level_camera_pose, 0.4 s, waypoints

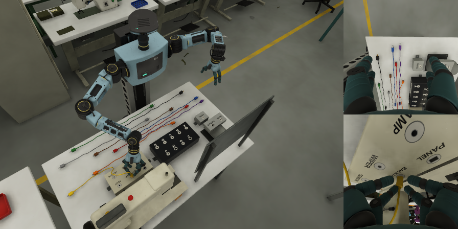R -155 1217 412, -6 85 -53, 99 0 -13, 21, tips 19 -19 109, 19 19 109, -19 15 132, -19 -12 131. L 318 1030 1005, 0 100 0, 61 0 -79, 112, tips 19 66 131, 19 -66 131, -19 -66 131, -19 66 131. Base. Camera 1306, 5 83 56, 100 -6 0
R461804353494585447599500487021t500500500i500500500m500500500r500500500 L580757501500600500561500421112t500500500i500500500m500500500r500500500 B500500500

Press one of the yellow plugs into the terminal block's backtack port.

R461804353493585447599500487021m500497499r500496502
